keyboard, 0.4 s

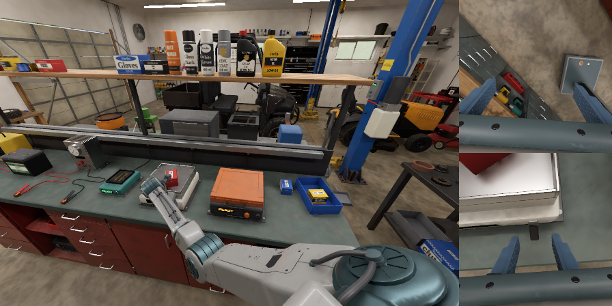R -300 663 605, 7 91 42, 99 0 -16, 45. L -726 218 -135, 0 100 0, 81 0 58, 110. Camera 753, 0 51 86, 100 0 0

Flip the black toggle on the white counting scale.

R> a1 f20 w2 x6
